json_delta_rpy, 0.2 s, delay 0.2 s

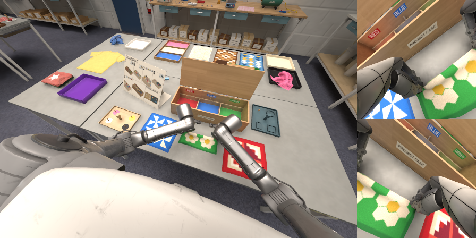R 538 -88 35, -33 -1 -95, 95 2 -33, 0, tips 19 50 132, 27 54 136, 6 51 135, -11 51 132. L 532 113 35, -32 -1 -95, -95 -3 32, 0, tips 17 -42 134, 26 -55 136, 4 -53 135, -11 -52 132. Base. Head 20 54. Camera 124 25 743, 54 20 -82, 34 -94 0

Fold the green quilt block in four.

{"right": {"position": {"x": 3.1, "y": -0.2, "z": -2.1}, "rotation": {"roll": -0.1, "pitch": 0.3, "yaw": 0.0}}, "left": {"position": {"x": 3.1, "y": 0.0, "z": -2.0}, "rotation": {"roll": 0.1, "pitch": 0.2, "yaw": -0.1}}}
